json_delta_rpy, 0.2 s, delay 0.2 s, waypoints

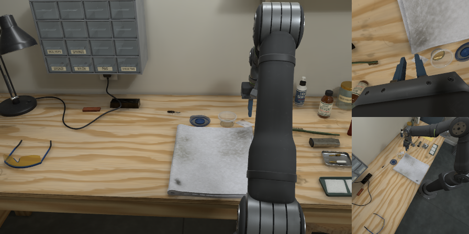R 424 -489 91, 0 -1 -100, 71 70 0, 24. Camera -208 415 760, 65 -54 -54, -65 -76 -3

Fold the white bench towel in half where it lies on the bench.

{"arm": {"position": {"x": 3.7, "y": 69.4, "z": 50.4}, "rotation": {"roll": 0.1, "pitch": 0.1, "yaw": 0.1}}}
